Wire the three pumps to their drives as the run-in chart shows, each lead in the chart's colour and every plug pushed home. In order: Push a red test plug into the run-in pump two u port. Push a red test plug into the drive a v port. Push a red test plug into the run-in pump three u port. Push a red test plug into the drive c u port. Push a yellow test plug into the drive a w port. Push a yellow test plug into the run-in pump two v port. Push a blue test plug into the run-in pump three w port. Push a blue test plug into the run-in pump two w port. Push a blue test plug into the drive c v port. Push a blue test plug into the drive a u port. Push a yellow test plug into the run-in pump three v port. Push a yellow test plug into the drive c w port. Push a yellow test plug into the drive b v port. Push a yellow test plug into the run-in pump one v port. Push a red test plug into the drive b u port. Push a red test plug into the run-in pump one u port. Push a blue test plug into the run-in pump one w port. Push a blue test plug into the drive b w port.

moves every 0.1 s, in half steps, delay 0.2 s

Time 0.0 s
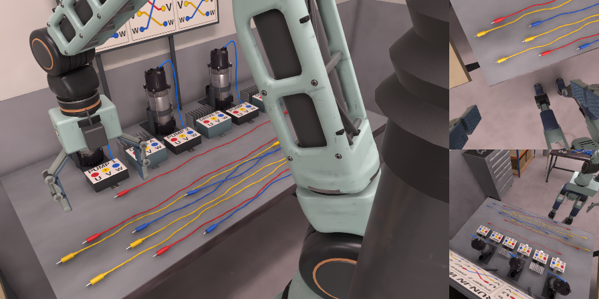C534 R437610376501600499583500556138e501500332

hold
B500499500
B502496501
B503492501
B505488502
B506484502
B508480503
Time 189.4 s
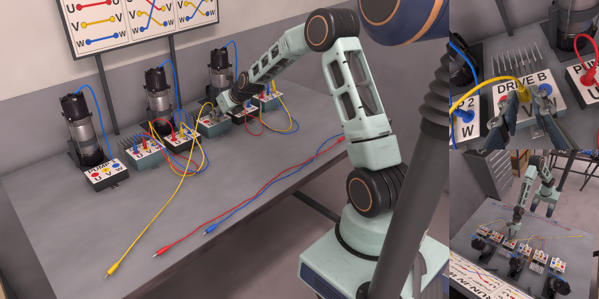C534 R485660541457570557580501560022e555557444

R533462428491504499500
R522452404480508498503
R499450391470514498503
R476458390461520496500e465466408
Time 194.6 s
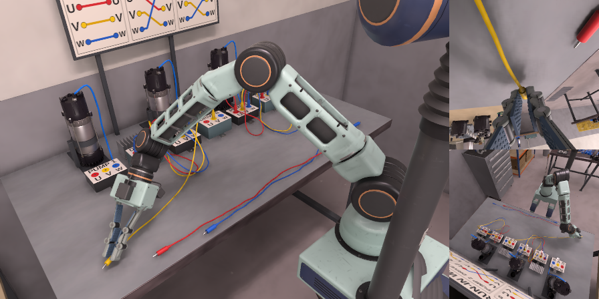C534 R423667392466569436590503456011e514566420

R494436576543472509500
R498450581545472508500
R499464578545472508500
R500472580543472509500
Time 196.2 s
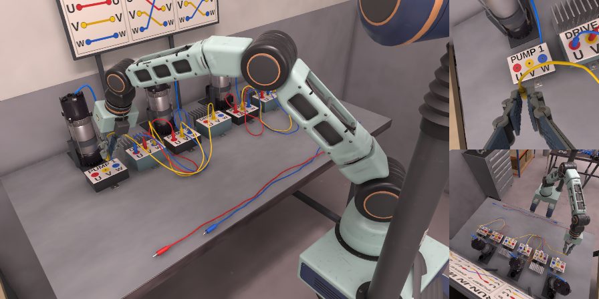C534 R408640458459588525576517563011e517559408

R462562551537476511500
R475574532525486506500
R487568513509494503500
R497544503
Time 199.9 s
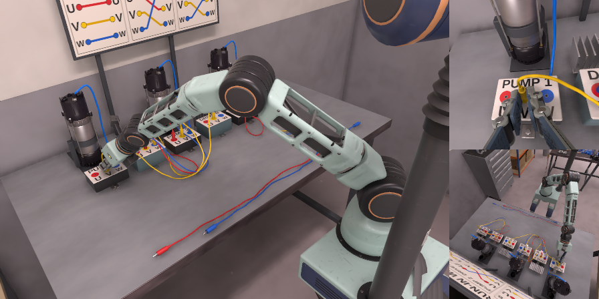C534 R399664471442570543561501579011e505570404

hold
hold
hold
hold
R496510501
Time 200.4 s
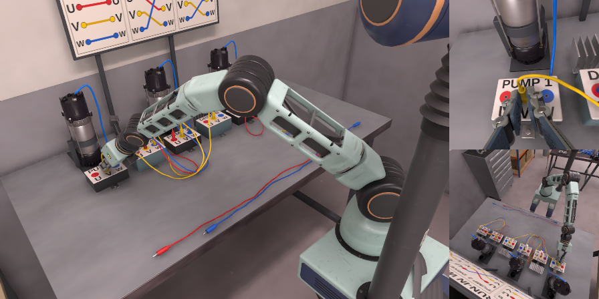C534 R399664471443570543561501579011e505570404

R496512501
hold
hold
R498502501
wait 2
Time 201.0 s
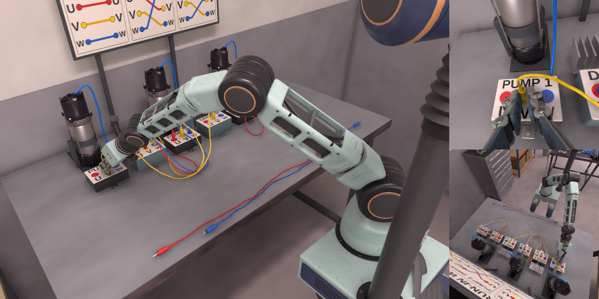C534 R399664471443570543561501579011e505570404

hold
R500500500
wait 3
R500500500500500500511
hold
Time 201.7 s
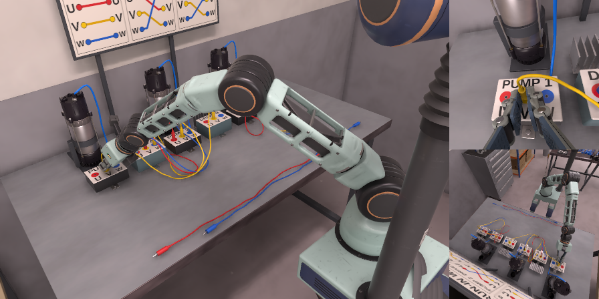C534 R399664471443570543561501579011e505570404

hold
hold
R505498496
R523492482
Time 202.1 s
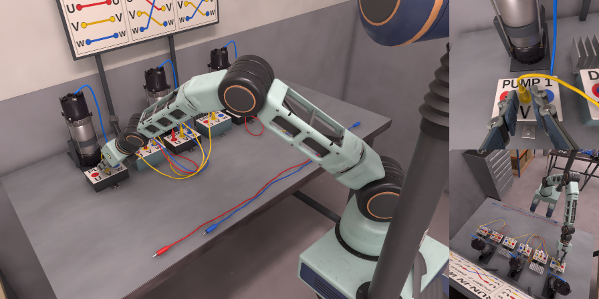C534 R399664471443570543561501579022e505570404

R548478467499498498500
R581458464501494489503
R603444474502490480500
R616444493501484472500
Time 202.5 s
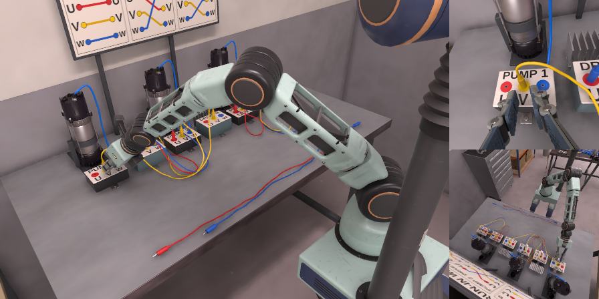C534 R406660466443571542560500580022e509565401

R622452512501480466500
R626462523502478461500
R627470525501476460500
R630480528501476460500
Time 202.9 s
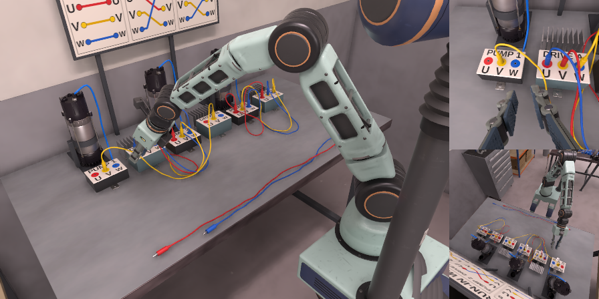C534 R431649466454580537548488587025e529549404

R633490531503476459500
R631500532503478459500
R630504534501478460500
R633508538501476460500
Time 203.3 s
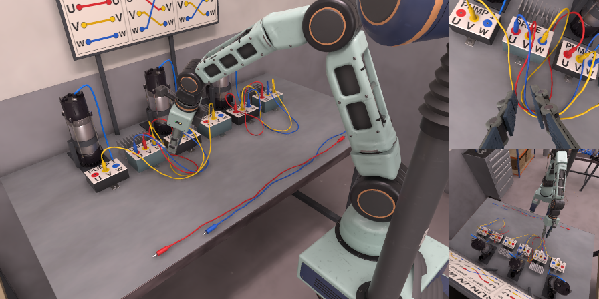C534 R459645471472590533526474593025e544542408

R633508538504476461500
R632510536503478459500
R630510536503478459500
R633512538503478459500
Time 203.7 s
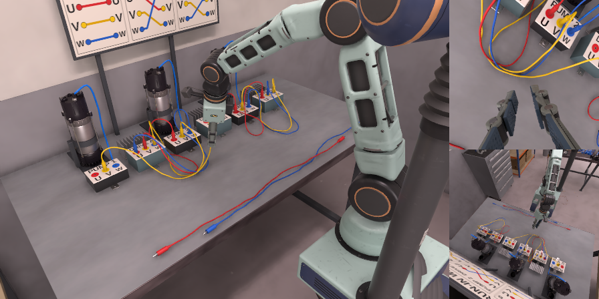C534 R487646479492595532501468595025e552540408

R632510536504478461500
R630510534504478461500
R630510534503478459500
R632510534503478459500
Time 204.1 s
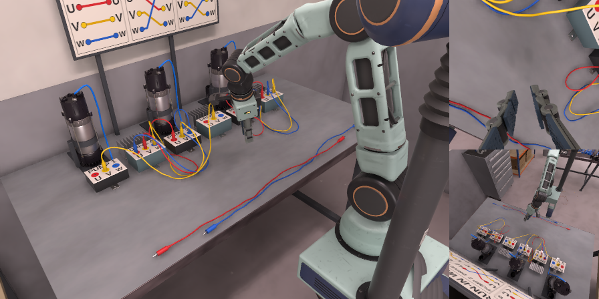C534 R515648486513593534476469592025e557538407

R627512533502476461500
R630518534504476461500
R627524533504478463500
R625532532504478463500
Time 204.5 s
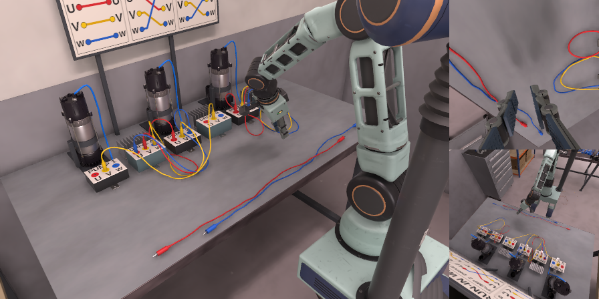C534 R543651494532586540452478585025e560538408

R625540532504478461500
R620550531504480463500
R613552528502482470500
R594548523502488480500
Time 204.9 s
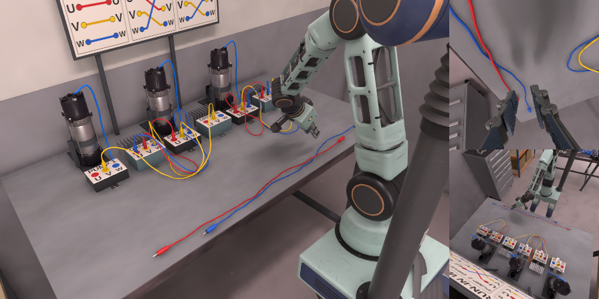C534 R570659501547574548435492575025e558539412

R571538516501494491500
R535520509
R511506502
hold
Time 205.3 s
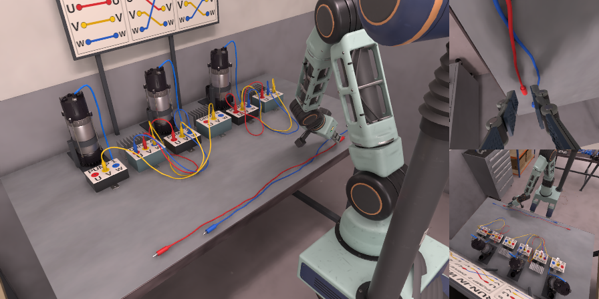C534 R588668505552568553429500570025e554544423

hold
R513502515
R527506529502502499500
R539516540500504500500
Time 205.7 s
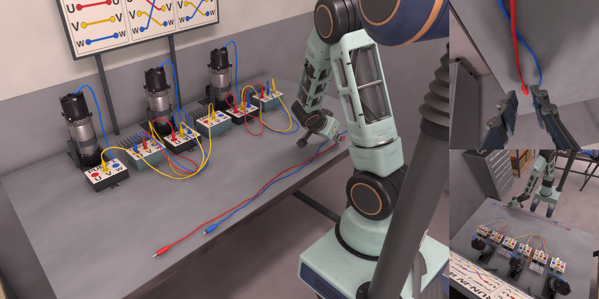C534 R588668505551567553429499570025e554545424

R541522541500506500500
R529524528
R513522513
R503516503
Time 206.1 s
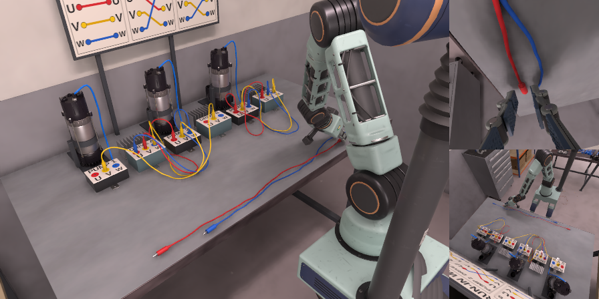C534 R596672514553567551431500573025e553549432

R500510500
R498508501
R498508501500500500475
hold
